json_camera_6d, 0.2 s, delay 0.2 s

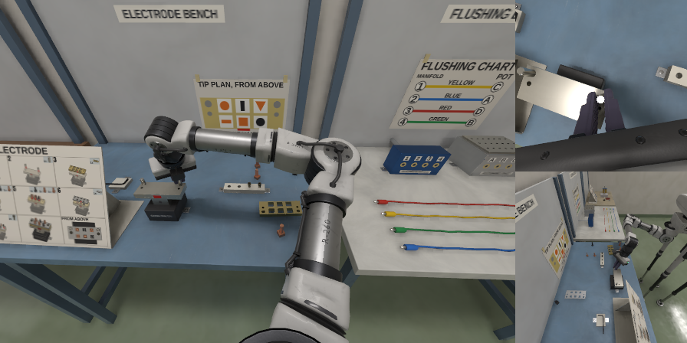R -253 24 623, -21 47 86, 88 -30 38, 11. Base. Camera 545, 0 -78 -63
{"arm": {"position": [-0.253, 0.024, 0.623], "rotation": [-0.436, -0.829, 0.349, 0.876, -0.303, 0.376], "gripper": 0.011}, "base": [0.000, 0.000, 0.000]}

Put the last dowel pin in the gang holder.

{"arm": {"position": [-0.253, 0.029, 0.627], "rotation": [-0.437, -0.830, 0.348, 0.876, -0.303, 0.376], "gripper": 0.000}, "base": [0.000, 0.000, 0.000]}
